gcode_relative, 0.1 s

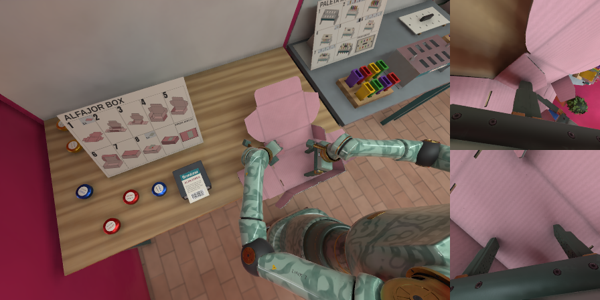R 404 28 816, 11 17 -98, 84 -55 0, 96. L 500 144 848, 17 -69 -70, 18 -68 71, 0. Base. Camera 313 484 1636, 32 -17 -93, -39 -92 3

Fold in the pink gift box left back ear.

T1 G91 G1 X0.0 Y0.0 Z0.0 A0.0 B0.0 C0.0 S95.7
T2 G91 G1 X1.5 Y-2.7 Z-3.4 A0.2 B0.1 C0.3 S0.0
